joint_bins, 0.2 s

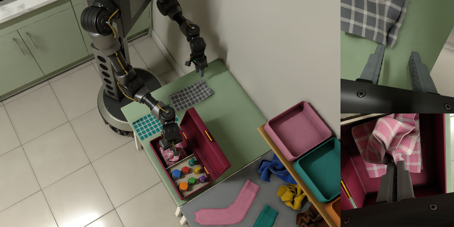R joints 21 6 13 72 37 -89 -19, 523 -432 91, 7 -4 -100, -54 -84 0, 3. L joints 6 2 -26 88 -21 -74 -74, 457 67 62, 26 -16 -95, -81 49 -31, 36. Torso joints 945. Base. Camera 714 -936 1753, -16 37 -91, 89 46 3

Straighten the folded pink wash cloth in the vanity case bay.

126 126 130 127 127 131 128 4 128 128 128 128 128 128 128 84 128 128 128 128
